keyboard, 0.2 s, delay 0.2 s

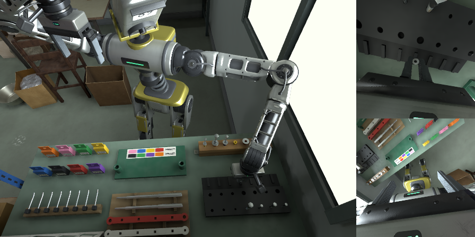R -298 337 485, 0 100 0, -94 0 33, 110. L 214 833 284, 0 100 0, -100 0 -5, 17. Base. Camera 881, -5 81 59, 100 6 0

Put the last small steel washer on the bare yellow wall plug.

L> a1 r20 w22 x17
